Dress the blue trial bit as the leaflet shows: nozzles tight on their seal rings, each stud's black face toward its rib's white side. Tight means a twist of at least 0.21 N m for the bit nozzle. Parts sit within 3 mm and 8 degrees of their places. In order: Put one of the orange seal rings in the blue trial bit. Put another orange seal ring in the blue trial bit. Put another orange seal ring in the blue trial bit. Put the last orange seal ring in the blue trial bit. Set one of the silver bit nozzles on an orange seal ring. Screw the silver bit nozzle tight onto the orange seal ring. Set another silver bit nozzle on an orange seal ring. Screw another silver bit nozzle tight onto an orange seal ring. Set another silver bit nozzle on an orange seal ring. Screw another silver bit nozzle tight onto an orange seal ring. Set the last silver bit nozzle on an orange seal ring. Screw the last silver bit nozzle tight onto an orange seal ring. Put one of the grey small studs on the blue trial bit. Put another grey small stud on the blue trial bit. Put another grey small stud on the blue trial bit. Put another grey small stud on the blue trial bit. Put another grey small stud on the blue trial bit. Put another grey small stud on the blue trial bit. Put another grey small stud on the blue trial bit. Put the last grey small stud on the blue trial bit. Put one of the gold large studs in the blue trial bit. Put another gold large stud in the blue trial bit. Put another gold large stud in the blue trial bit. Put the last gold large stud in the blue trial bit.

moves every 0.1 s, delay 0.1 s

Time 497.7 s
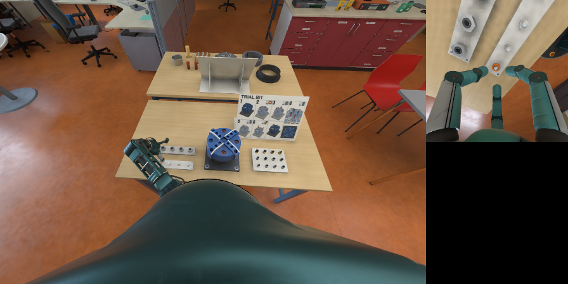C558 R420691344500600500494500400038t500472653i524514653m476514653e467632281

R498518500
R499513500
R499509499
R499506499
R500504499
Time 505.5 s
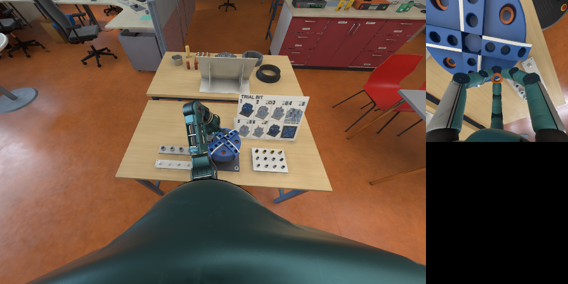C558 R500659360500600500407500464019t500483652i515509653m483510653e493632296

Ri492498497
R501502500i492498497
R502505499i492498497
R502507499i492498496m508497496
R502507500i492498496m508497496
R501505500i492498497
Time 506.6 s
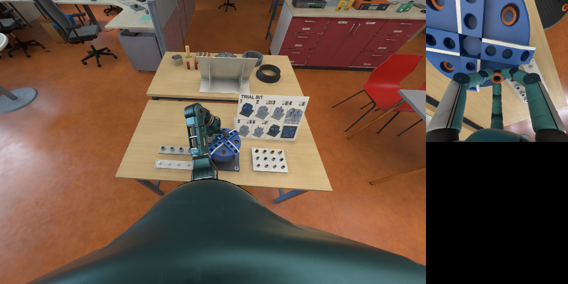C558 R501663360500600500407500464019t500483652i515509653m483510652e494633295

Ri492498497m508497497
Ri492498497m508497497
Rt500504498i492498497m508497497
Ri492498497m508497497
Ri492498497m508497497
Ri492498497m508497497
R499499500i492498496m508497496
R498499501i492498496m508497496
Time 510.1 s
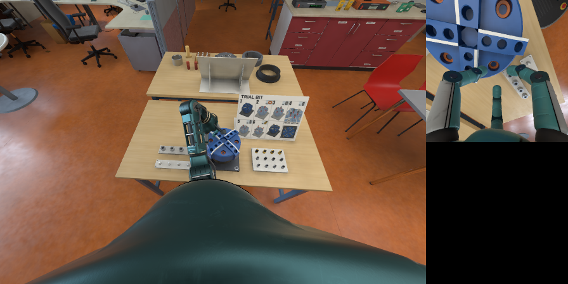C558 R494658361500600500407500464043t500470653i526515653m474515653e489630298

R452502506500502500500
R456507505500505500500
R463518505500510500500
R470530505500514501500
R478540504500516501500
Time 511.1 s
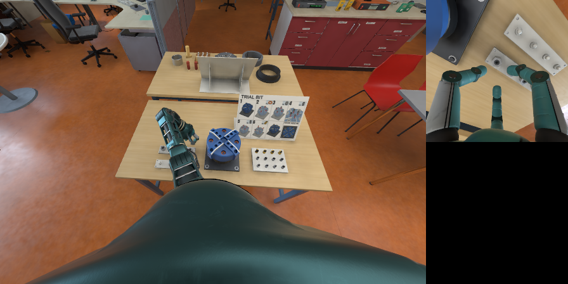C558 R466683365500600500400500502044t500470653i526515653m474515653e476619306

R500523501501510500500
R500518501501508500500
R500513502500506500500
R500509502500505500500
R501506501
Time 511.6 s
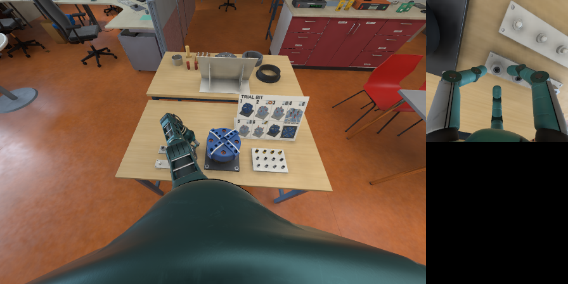C558 R466693365500600500402500518044t500470653i526515653m474515653e473610313

R501505500500502500500
hold
Re501504498
R500500499e503510495
hold
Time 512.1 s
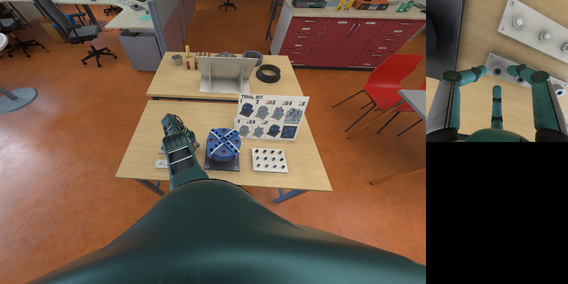C558 R466694365500600500402500521044t500470653i526515653m474515653e473608314

hold
hold
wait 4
R500500501t500503500i498499500m502499500e498492505
Rt500503499i496498499m504498499e497485509
R499499501t500506498i492496497m508496497
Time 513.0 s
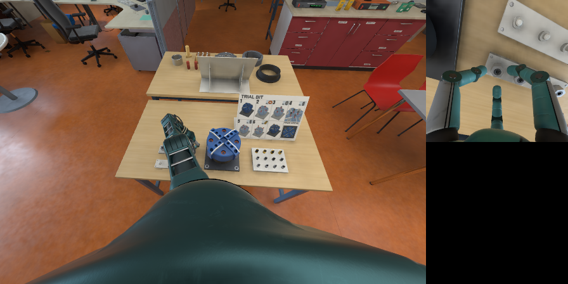C558 R466695366500600500402500521042t500471653i525515653m475515653e472605316

R500500500500501500500t500501500i498499500m502499500
Rt500503499i496498499m504498499
Rt500498501i503502501m497502501
hold
R500505500t500498501e500504501
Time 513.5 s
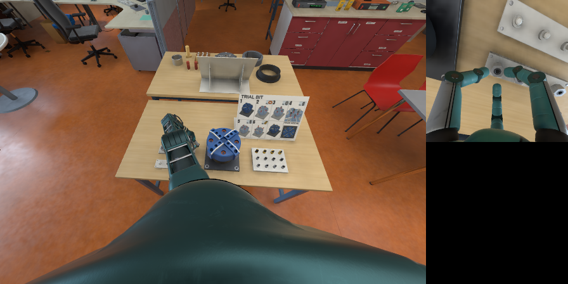C558 R466695366500600500402500522034t500474652i522512652m478512652e472604317

R499512500i501501501e500512501
R500518500e500518500
R500517501e500518500
R500511500
R500504500
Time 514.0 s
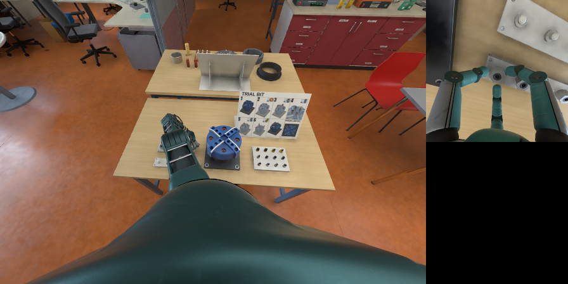C558 R466694366500600500402500522038t500473652i524514653m476514652e472604317

hold
hold
hold
Ri499500500
Rt500505500i495497500m503498501
hold
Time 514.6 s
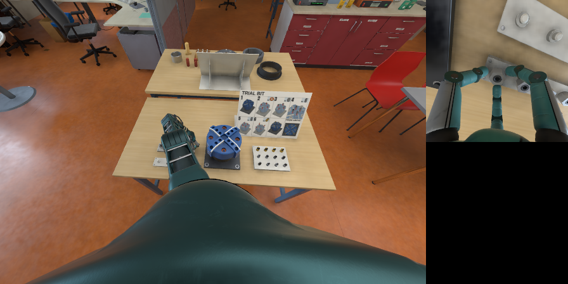C558 R466695366500600500402500522036t500474652i522513653m477513652e472604317

Rt500505500i495497500m504498500
Rt500505500i495497500m505497500
Rt500505500i499499500m505497500
Rt500502500m505497500
Rt500503499i494497498m504498498
Rt500507496i488493494m509495494
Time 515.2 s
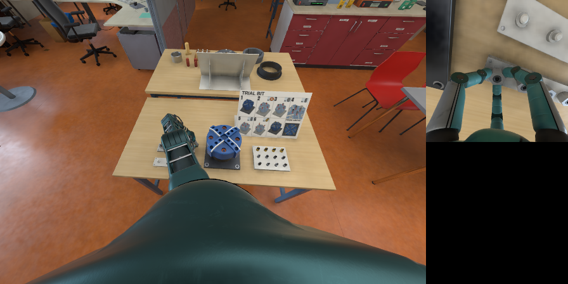C558 R466695366500600500402500522025t500480653i519511653m482510653e472604317

Rt500510495i485492493m512493493
hold
Ri487493494m511494495
R500498500
R500493500e500494500
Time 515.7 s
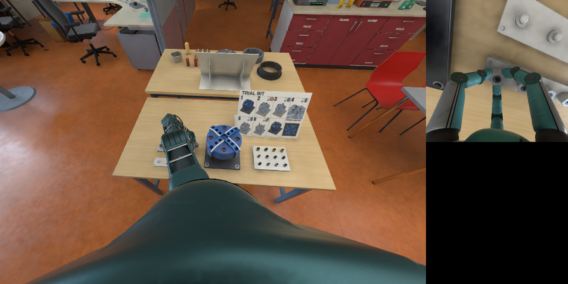C558 R466695366500600500402500522023t500481652i517510653m483510652e472604317

R500486501e500487500
R500478500e500482500
R500473500e501480499
R500471499t500510496i486491493m513493494e501479498
R500473499t500511495i484491492m515492493e500478499
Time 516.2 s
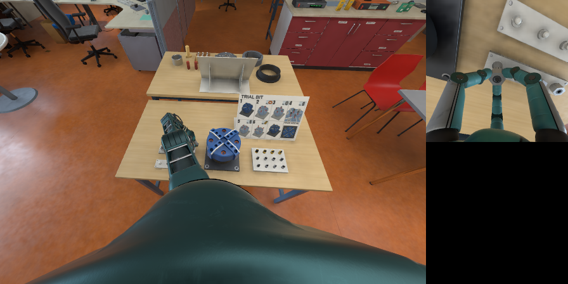C558 R466693366501600500402501522023t500481652i517510653m483510652e472605316

R500474499t500512495i484490491m515491492e500477500
R500475499t500513494i483490490m516491491e500477500
R501475499i483490491m516491492e500475501
R501476499e500474501
R501476500e500474502
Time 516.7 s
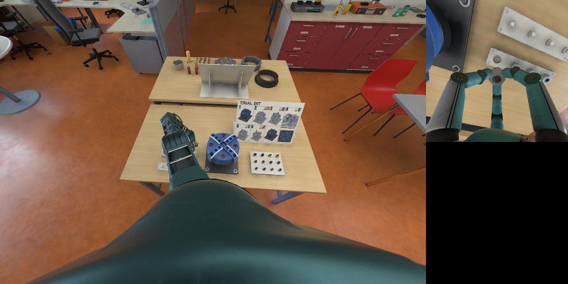C558 R466693366501600499402501522022t500481652i517510652m483510652e472605316

R500475500e500475501
R500474500e500476500
R500476499e500475501
R500481499e499472502
R500488499e499479502
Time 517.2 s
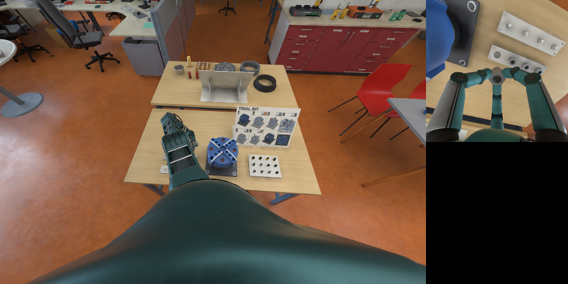C558 R466694366500600500402500522022t500481652i517510652m483510652e472605316

hold
hold
hold
hold
hold
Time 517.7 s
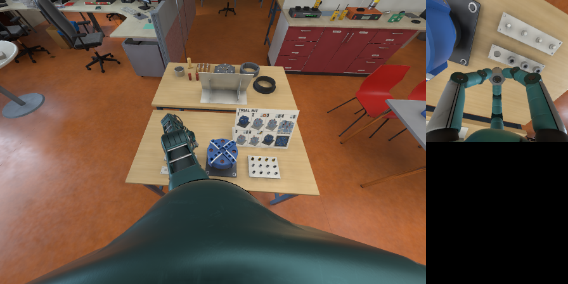C558 R466695365500600500402500522022t500481652i517510652m483510652e472604316

R501495501500497500500e506520488
R502492500500494500500
R504490498500492500500
R507485497500489501500
R511481497500485500500
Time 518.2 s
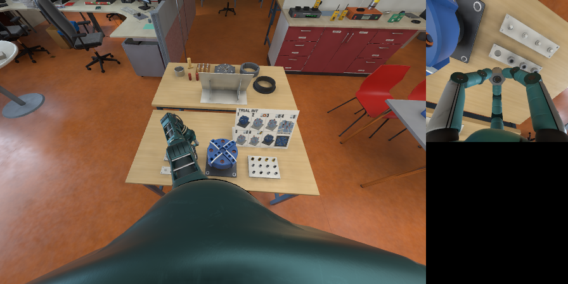C558 R467691366500600500401500513022t500481652i517510652m483510652e474614311

R515480497500483500500
R518480498500482500500
R521484498500482500500
R523488498500482500500
R527494497500482500500
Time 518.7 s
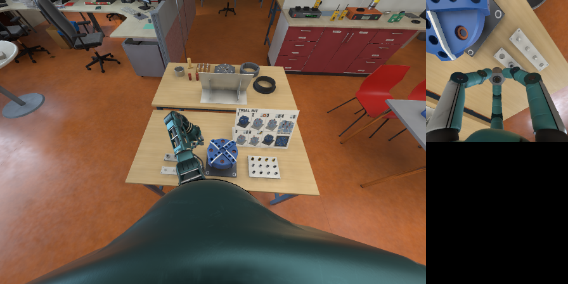C558 R477682364500600500402500480022t500481652i517510652m483510652e483628299

R532497495500482500500
R539500493500482500500
R545500491501483500500
R549501491501484500500
R551501492500485499500
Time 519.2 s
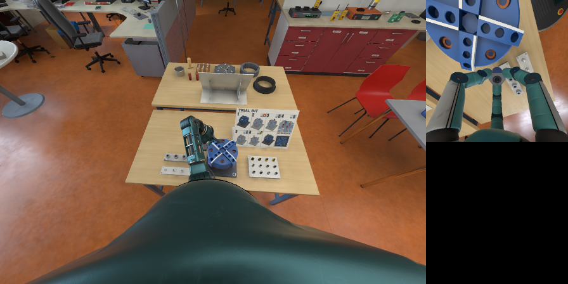C558 R497682360499600500413499451022t500481652i517510652m483510652e494637288

R551500494500485499500
R550498495500486500500
R550499496500485500500i484489491
R550501497500485500500i484489491
R543502499501485499500i484489491
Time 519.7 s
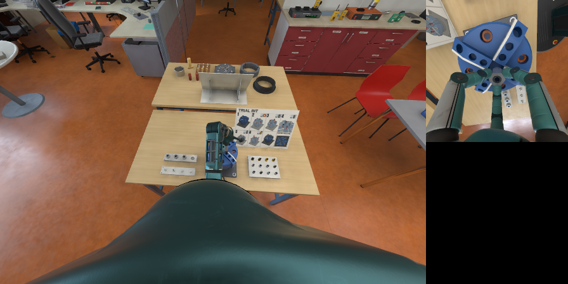C558 R523682358499600499429499430022t500481652i517510652m483510652e505640282

R535501500501487499500i484489491
R523504500500489500500i484489491
R515508500500491500500i484489491
R509510500500493500500i484489491
R506509500500496500500i484489491
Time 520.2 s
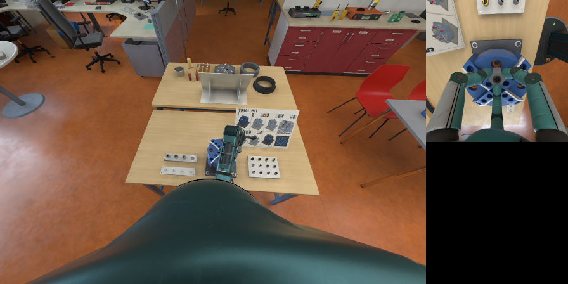C558 R534684358500600500442500418022t500481652i517510652m483510652e509640281

R504507500500498500500i484489491
R502504500501498500500i484489491
R500502499i484489491
Ri484489491
Ri484489491
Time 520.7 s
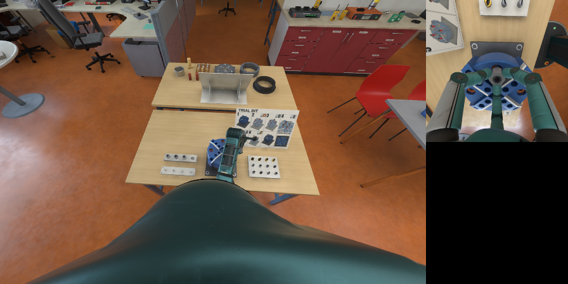C558 R536687358499600500446500416022t500481652i517510652m483510652e510640280

Ri484489491
Ri484489491
Ri484489491
Ri484489491
Ri484489491
Ri484489491
R500500500i484489491
R500501501i484489491
R499503501i484489491
R499504501i484489491
R499505500i484489491
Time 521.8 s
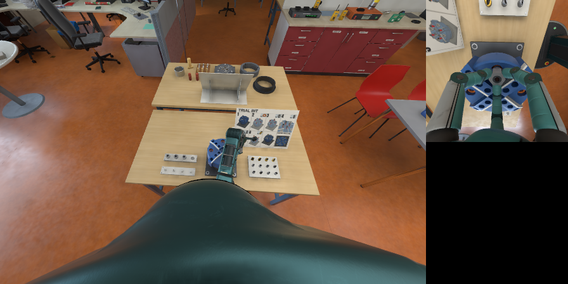C558 R536688358500600500446500416022t500481652i517510652m483510652e510640280

R500504500i484489491
R500503500i484489491
R500502500i484489491
R500503500i484488491
Ri484488491
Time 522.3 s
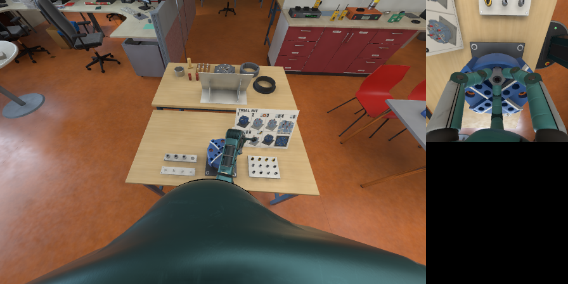C558 R536690358500600500446500416022t500481652i517510652m483510652e509640280

R499502500i484488491
Ri484488491
R499503501i484488491
Ri484488491
Ri484488491
Ri484488491
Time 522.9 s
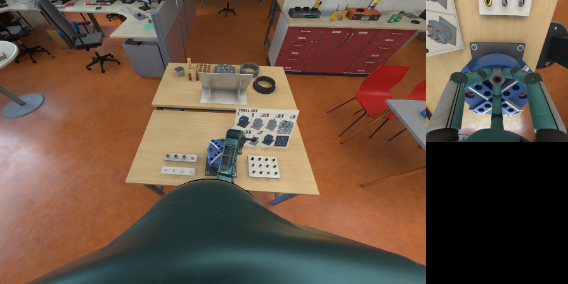C558 R536690359500600500446500416022t500481652i517510652m483510652e510640280

Ri484488491
Ri484488491
Ri484488491
Ri484488491
Ri484488491
Ri484488491m516491491
Ri484488491
Ri484488491
Ri484488491
Ri484488491
Ri484488491
Ri484488491
R499502501500502500500i484488491
R499502501500506500500i484488491
R499502501500511500500i485488491
R499502500500516500500i485488491
R500502500500518500500i485488491
R500502500499519500500i485488491
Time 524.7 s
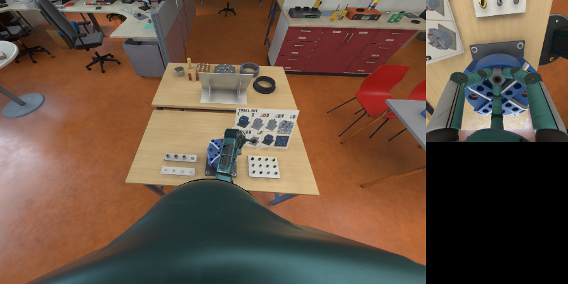C558 R536690359500600501435501424022t500481652i517510652m483510652e509640281

R500501501499519500500i485488491
R500502501500520500500i485488491
R500502500500520500500i485488491
R500502500500519500500i485488492
R500502500500519500500i485488491
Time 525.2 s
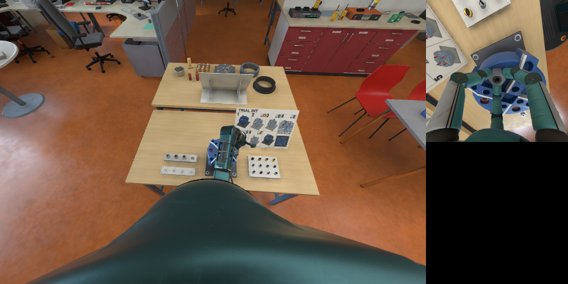C558 R536690359500600500412500453022t500481652i517510652m483510652e508638286

R500502500500519500500i485488491
R500502500499520500500i485488491
R500502501499520500500i485488492
R500502501500519500500i485488492
R500502500500519500500i485488492
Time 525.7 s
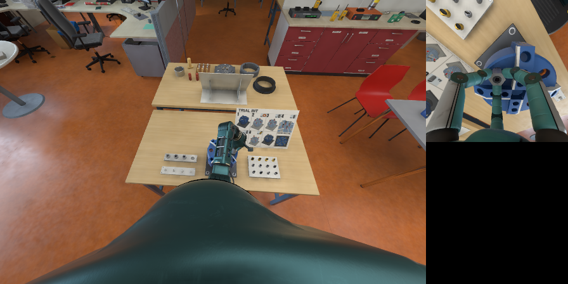C558 R536690359500600500401500485022t500481652i517510652m483510652e508636291

R500502500500519500500i485488491
R500503501499520500500i485488491
R500502501499520500500i485488491
R500502501500519500500i485488491m516492492
R500502501500519500500i485488491
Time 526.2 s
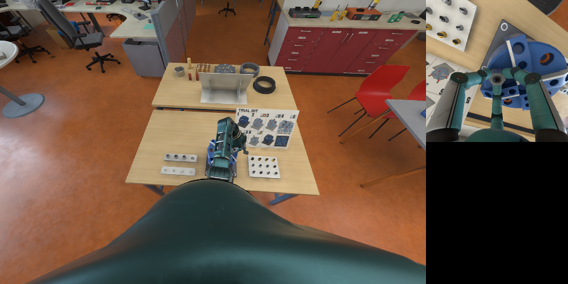C558 R536690359500600500402500518022t500481652i517510652m483510652e509632297

R500502501500520500500i485488491
R500502501500520500500i485488491
R500502501500519501500i485488491
R500503501500517501500i485488491
R500503501500515500500t501512494i485488491
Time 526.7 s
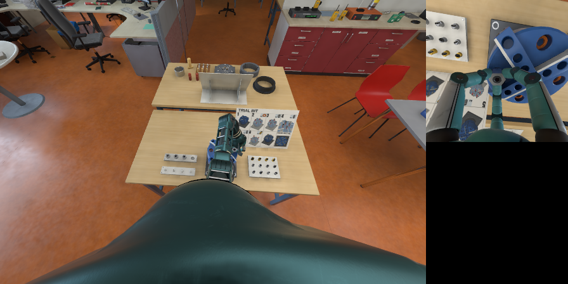C558 R536690359500600500413500549022t500481652i517510652m483510652e510628303

R500503501500511500500i485488491
R500503501500508500500i485488491
Ri485488491m515492492
Rt501512495i485488492m515492492
Rt501512495i485488492m515492492
